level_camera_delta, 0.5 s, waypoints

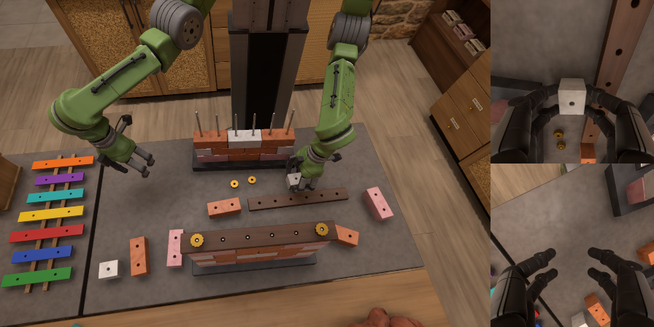R -299 674 352, 14 99 3, 95 -13 -28, 48, tips 18 -32 147, 18 32 146, -18 33 147, -18 -32 147. L 181 746 350, -17 98 -3, 18 0 -98, 34, tips 19 25 147, 18 -26 147, -18 -25 147, -18 25 147. Base. Camera 782, 2 88 48, 100 -2 0

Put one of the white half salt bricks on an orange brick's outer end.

R500500500500500500501i500500500m500500500r500500500 L500482501500500500484t500472488i500539481m500538482r500463482 B500500500
